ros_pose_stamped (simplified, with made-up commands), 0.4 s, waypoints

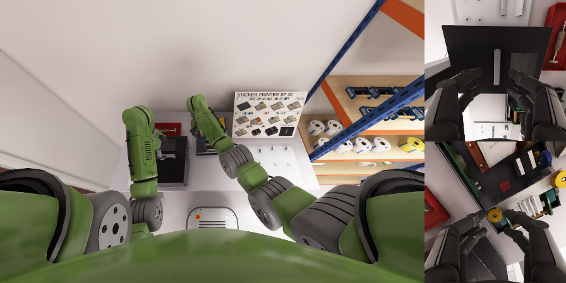R 554 68 114, 0 0 -100, -42 -91 0, 32, tips 18 -24 147, 18 24 147, -18 24 147, -18 -24 147. L 409 253 197, 0 0 -100, 100 0 0, 46, tips 18 31 147, 18 -31 147, -18 -31 146, -18 31 147. Base. Head 0 60. Camera 100 2 827, 50 0 -87, 0 -100 0
right_pose: {position: {x: 0.5542, y: 0.0681, z: 0.1144}, orientation: {x: 0.977, y: -0.215, z: 0.002, w: 0.002}}
right_gripper: {position: 0.0321}
right_thumb: {thumb_x: 0.0185, thumb_y: -0.0241, thumb_z: 0.1470}
right_index: {index_x: 0.0184, index_y: 0.0240, index_z: 0.1469}
right_middle: {middle_x: -0.0184, middle_y: 0.0238, middle_z: 0.1469}
right_ring: {ring_x: -0.0184, ring_y: -0.0237, ring_z: 0.1469}
left_pose: {position: {x: 0.4085, y: 0.2533, z: 0.1969}, orientation: {x: 0.706, y: 0.709, z: 0.000, w: 0.001}}
left_gripper: {position: 0.0460}
left_thumb: {thumb_x: 0.0185, thumb_y: 0.0310, thumb_z: 0.1466}
left_index: {index_x: 0.0184, index_y: -0.0311, index_z: 0.1466}
left_middle: {middle_x: -0.0184, middle_y: -0.0313, middle_z: 0.1464}
left_ring: {ring_x: -0.0184, ring_y: 0.0312, ring_z: 0.1466}
base: {forward: 0.0000, left: 0.0000, turn_left: 0.000}
head: {pan: 0.002, tilt: 1.048}

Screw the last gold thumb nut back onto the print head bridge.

right_pose: {position: {x: 0.5532, y: 0.0601, z: 0.1145}, orientation: {x: 1.000, y: 0.002, z: 0.001, w: 0.002}}
right_thumb: {thumb_x: 0.0185, thumb_y: -0.0240, thumb_z: 0.1470}
right_index: {index_x: 0.0184, index_y: 0.0238, index_z: 0.1469}
right_middle: {middle_x: -0.0184, middle_y: 0.0240, middle_z: 0.1468}
right_ring: {ring_x: -0.0184, ring_y: -0.0236, ring_z: 0.1470}
left_pose: {position: {x: 0.4085, y: 0.2532, z: 0.1970}, orientation: {x: 0.706, y: 0.709, z: 0.001, w: 0.001}}
left_gripper: {position: 0.0463}
left_thumb: {thumb_x: 0.0185, thumb_y: 0.0303, thumb_z: 0.1465}
left_index: {index_x: 0.0184, index_y: -0.0306, index_z: 0.1460}
left_middle: {middle_x: -0.0184, middle_y: -0.0316, middle_z: 0.1464}
left_ring: {ring_x: -0.0184, ring_y: 0.0316, ring_z: 0.1465}
base: {forward: -0.0001, left: 0.0001, turn_left: 0.000}
